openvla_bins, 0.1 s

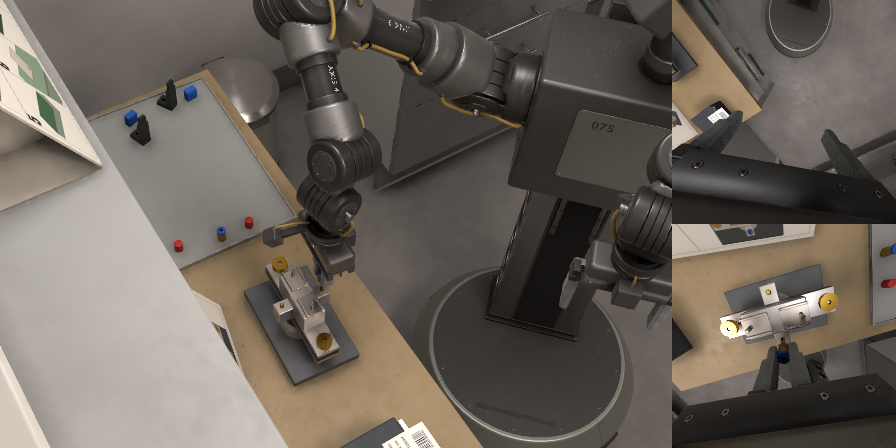R -20 81 1601, -5 57 82, -44 -75 49, 15. L 377 117 1357, -5 57 82, 97 24 -11, 110. Base. Camera 1502, 5 -57 -82

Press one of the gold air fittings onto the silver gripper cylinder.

128 129 129 130 128 127 17 128 128 128 128 128 128 255 128 128 128
